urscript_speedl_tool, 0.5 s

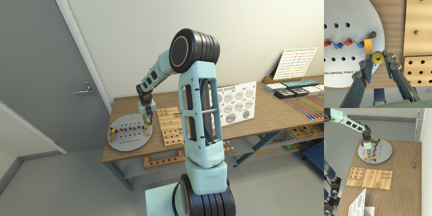R -90 605 488, 0 100 1, 92 -1 39, 27. Base. Camera 694, 0 69 72, 100 0 0

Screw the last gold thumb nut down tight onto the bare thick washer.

speedl(in_tool([-0.014, -0.046, 0.013, 0.00, 0.00, -0.88]), a=5)
rq_move(224)
set_base([0.000, 0.000, 0.000])
